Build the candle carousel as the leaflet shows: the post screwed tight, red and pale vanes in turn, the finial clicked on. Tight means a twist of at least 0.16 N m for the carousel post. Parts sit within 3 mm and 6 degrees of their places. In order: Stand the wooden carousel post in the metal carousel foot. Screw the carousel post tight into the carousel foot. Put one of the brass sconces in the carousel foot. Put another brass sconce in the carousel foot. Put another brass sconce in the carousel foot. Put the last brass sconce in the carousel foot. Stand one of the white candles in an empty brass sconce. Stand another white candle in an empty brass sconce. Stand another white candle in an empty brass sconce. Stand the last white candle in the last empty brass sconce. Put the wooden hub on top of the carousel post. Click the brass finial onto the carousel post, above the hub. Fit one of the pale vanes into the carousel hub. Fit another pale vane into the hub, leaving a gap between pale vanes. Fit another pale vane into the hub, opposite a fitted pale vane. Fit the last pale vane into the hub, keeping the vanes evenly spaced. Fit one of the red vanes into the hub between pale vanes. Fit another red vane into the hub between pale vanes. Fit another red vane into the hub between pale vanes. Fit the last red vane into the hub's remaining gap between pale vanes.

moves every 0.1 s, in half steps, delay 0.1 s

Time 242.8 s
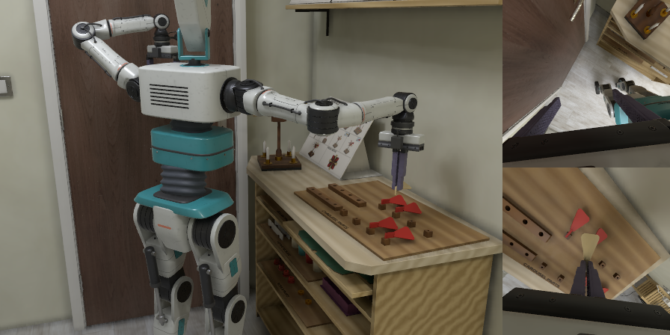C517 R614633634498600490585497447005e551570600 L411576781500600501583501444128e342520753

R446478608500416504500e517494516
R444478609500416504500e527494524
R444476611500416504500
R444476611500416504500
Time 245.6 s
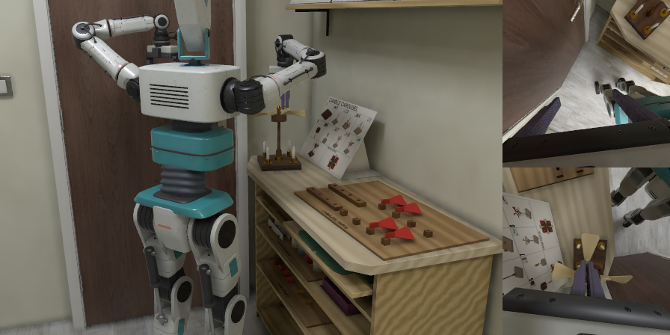C517 R534596779500600502400500500005e556544709 L411576780500600501583501444128e342520753

hold
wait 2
R494502501
R488502502
R481504503
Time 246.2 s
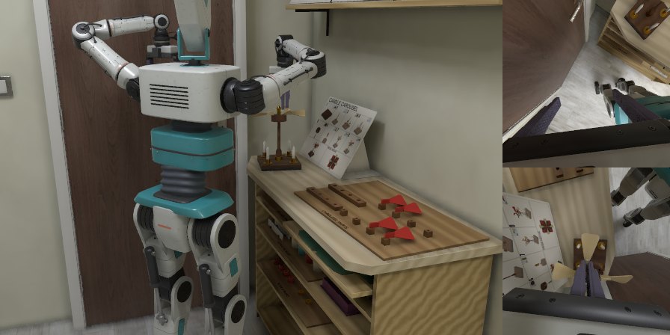C517 R534597779500600502400500500005e555544709 L411576781500600501583500444128e342520753

R478504505
R480506504503498501500
R482508505
R490508503
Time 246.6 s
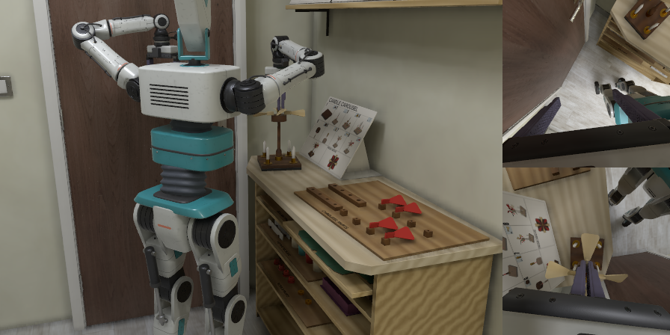C517 R529598780500600503400500499005e554545710 L411576781500600501583500444128e342520753

R494506501
hold
R500502500
hold
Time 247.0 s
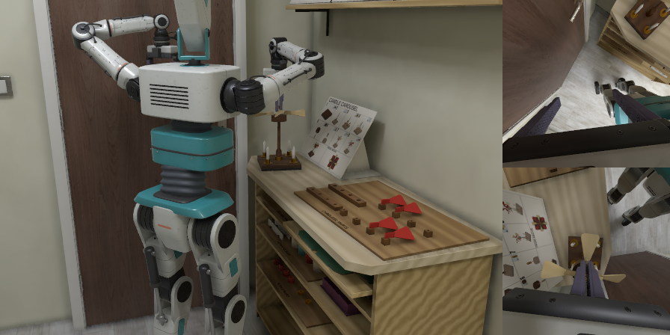C517 R528599781500600503400500499005e554545710 L411576780500600501583500444128e342520753

hold
R502500499
R504500498500502500500
R503500501
R501502502
